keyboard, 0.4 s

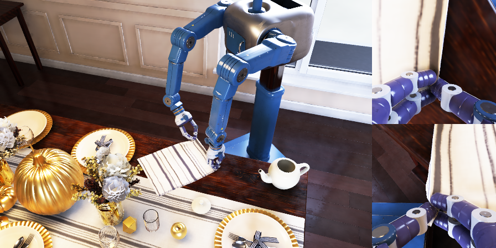R 16 1199 1189, 49 72 -50, -82 18 -54, 0, tips 0 -5 147, 12 5 148, -12 6 148. L 121 1202 998, 5 100 9, 86 -8 50, 0, tips 0 5 145, 12 -6 145, -12 -4 147. Camera 1220, -1 68 73, 100 2 0

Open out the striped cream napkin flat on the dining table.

R> d3 w2 l1 z36 thumb 0 -33 5 index 0 29 4 middle 0 28 4 L> d6 w3 z37 thumb 0 31 5 index 0 -21 3 middle 0 -33 3
